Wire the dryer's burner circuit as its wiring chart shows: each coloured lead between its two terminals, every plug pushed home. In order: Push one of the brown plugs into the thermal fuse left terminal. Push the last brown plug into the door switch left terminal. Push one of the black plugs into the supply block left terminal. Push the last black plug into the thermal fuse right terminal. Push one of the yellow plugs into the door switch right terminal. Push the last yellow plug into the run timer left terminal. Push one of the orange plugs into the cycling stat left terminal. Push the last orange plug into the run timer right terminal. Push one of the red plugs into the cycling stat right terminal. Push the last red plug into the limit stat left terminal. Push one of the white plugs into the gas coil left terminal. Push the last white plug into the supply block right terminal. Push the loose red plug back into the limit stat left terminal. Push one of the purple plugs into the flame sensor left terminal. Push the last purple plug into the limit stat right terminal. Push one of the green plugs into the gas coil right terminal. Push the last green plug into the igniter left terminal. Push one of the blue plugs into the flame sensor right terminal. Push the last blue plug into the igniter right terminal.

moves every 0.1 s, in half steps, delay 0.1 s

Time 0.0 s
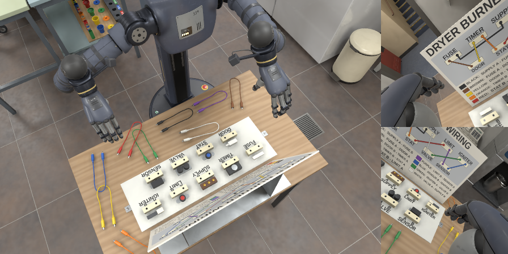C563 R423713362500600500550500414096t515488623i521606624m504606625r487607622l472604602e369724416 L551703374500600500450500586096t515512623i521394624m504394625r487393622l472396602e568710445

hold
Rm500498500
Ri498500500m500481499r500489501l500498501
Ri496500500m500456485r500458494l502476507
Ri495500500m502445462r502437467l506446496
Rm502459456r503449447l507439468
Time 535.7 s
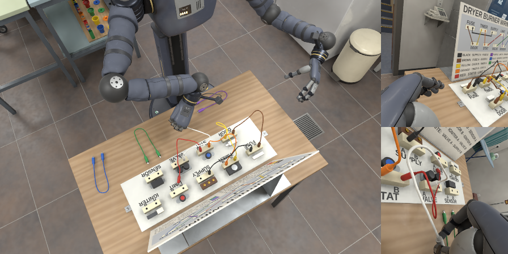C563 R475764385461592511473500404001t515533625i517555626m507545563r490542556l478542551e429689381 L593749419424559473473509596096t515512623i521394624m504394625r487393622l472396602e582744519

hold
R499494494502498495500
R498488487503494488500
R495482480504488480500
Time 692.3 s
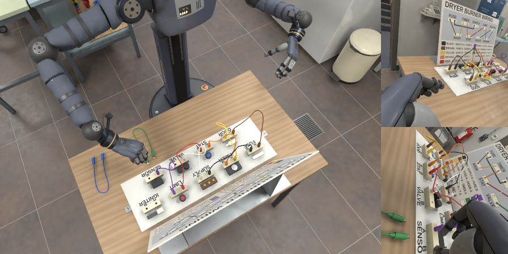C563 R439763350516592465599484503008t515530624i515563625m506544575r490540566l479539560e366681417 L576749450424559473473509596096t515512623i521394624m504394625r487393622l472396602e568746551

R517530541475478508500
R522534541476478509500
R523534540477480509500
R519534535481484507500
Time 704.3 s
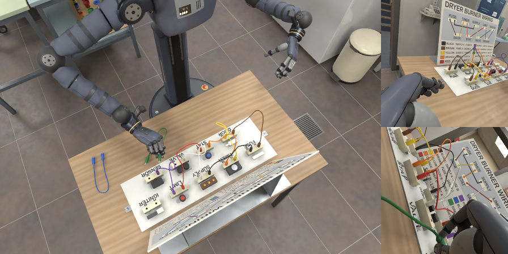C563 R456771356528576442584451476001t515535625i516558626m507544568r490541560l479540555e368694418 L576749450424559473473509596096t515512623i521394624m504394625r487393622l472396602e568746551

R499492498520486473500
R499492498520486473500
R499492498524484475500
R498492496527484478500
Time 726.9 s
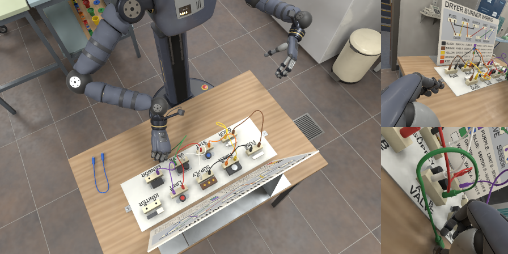C563 R454780357462589475543493410008t515530624i515563625m506544574r490541566l478539560e385719411 L576749450424559473473509596096t515512623i521394624m504394625r487393622l472396602e568746551

hold
hold
R498502501
hold
hold
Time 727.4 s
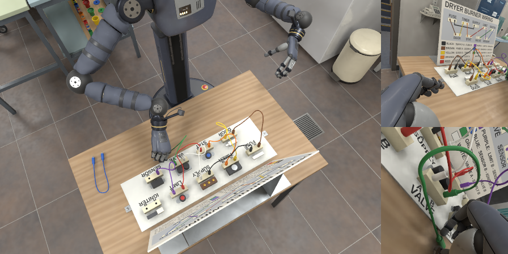C563 R454780358462589475543493410008t515530624i515563625m506544574r490541566l478539560e385719411 L576749450424559473473509596096t515512623i521394624m504394625r487393622l472396602e568746551

R501502502
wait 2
R498502501
Rt501499501
Rt502499501
Rt501503501i500498501
Rt501505500i500497500
Rt501506500i501496500
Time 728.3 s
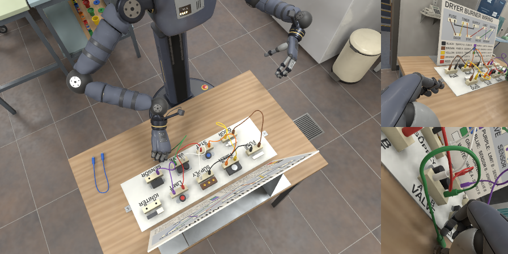C563 R454780358462589475543493410005t514533625i515562626m506544574r490541566l478539560e385719411 L576749450424559473473509596096t515512623i521394624m504394625r487393622l472396602e568746551

Rt501507500i501495500
hold
Rt502504499i500498499
Rt502508497i501494497m500500498r500500498l501500498
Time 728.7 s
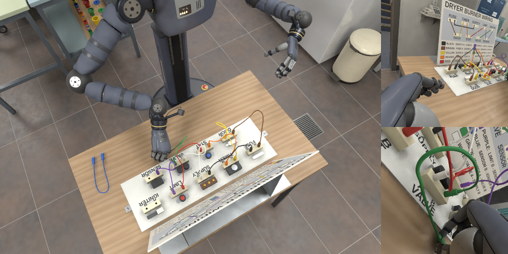C563 R454780358462589475543493410001t514536625i516560626m506544574r490541566l478539560e385719411 L576749450424559473473509596096t515512623i521394624m504394625r487393622l472396602e568746551

Rt502509496i501492497m500500497r500500497
Rt502510497i501491498m500500497l501501497
Rm500500497r500500497
Rt502508498i501492498m500500497r500500497l501500498
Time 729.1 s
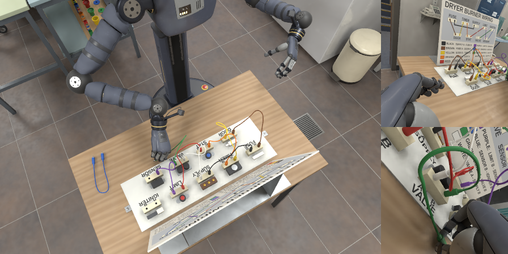C563 R454780358462589475543493410000t514537624i516559626m507544571r490541563l479540557e385719411 L576749450424559473473509596096t515512623i521394624m504394625r487393622l472396602e568746551

Rt502509497i501491497m500500497r500500497l500500498
Rt502507498i501494498m500500497r500500497l500500498
Rt502508498i501493498m500500497l500500498
Rt502505499i501496499m500500497r500501498l500501498
R499500498t502506498i501494498m500500499l500501499
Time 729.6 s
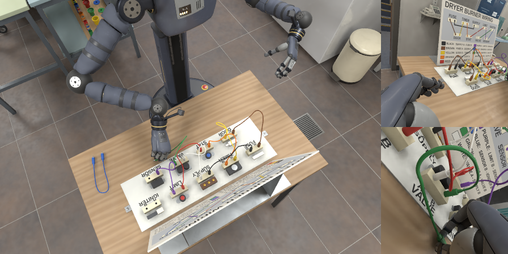C563 R454780358462589475543493410000t514537625i516559626m507544566r490541559l479540553e385719411 L576749450424559473473509596096t515512623i521394624m504394625r487393622l472396602e568746551

R496486495500502496500t502507498i501493498
R489472492500504491500t502506498i501494498
R478462486502508481500t501505499i500496499
R473460484503510474500m500500501r500500501l500500501
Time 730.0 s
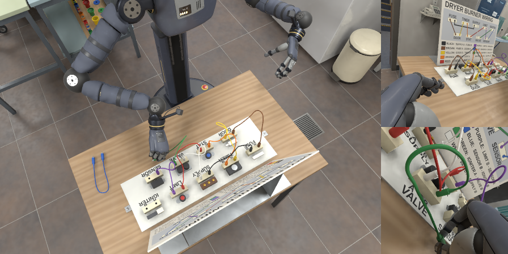C563 R452776356468592477539491408000t514536625i516559626m507544566r490541559l479541553e381714411 L576749450424559473473508596096t515512623i521394624m504394625r487393622l472396602e568746551

R470462483504512471500
R471470485503512470500
R472474483503514470500
R473476482503514470500
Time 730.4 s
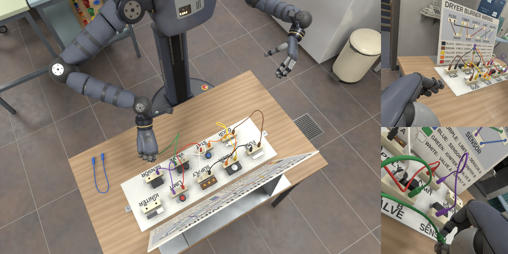C563 R446769353487597481528486405001t514536625i516560626m507544567r490541560l478541554e373702414 L576749450424559473473509596096t515512623i521394624m504394625r487393622l472396602e568746551

R473476480503514470500
R471478481503512470500
R473480480503512470500
R475480476503514470500
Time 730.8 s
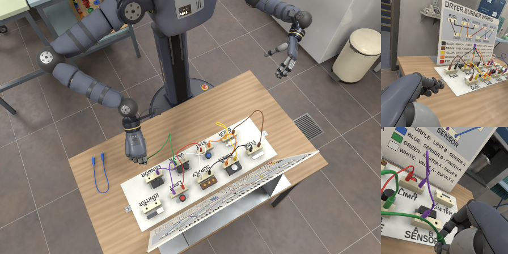C563 R441764349507598484515483403001t514536625i516560626m507544567r490541560l478541554e368690416 L576749450424559473473509596096t515512623i521394624m504394625r487393622l472396602e568746551

R477480471504514467500
R478482468505512469500
R480484467503512470500
R483488468503514470500
